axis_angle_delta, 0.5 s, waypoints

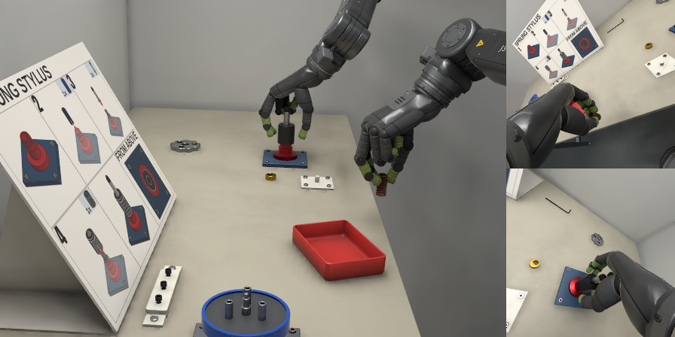R 505 -201 64, 0 0 -100, 91 -41 0, 48, tips 15 15 124, 24 78 126, 6 78 126, -10 40 66, -22 39 59. L 413 142 91, 0 0 -100, -100 0 0, 8, tips 15 -35 124, 24 -56 125, 6 -58 125, -10 -43 56, -22 -42 51. Base. Camera 729 1066 427, -12 -94 -33, -99 11 3

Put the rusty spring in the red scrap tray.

right position: 0.0 -0.1 0.0; rotation: 0.01 -0.01 1.00 41.3; gripper: 4.9; thumb: 0.0 0.0 0.0; index: 0.0 0.1 0.0; middle: 0.0 0.0 0.0; ring: 0.0 0.0 0.0; little: 0.0 0.0 0.0
left position: 0.0 0.0 0.0; rotation: 0.86 -0.49 0.15 0.1; gripper: 0.0; thumb: -0.1 -0.9 -0.3; index: 0.0 0.2 -0.1; middle: 0.0 0.6 -0.3; ring: 0.0 0.0 0.0; little: 0.0 0.0 0.0
base: 0.0 0.0 0.0
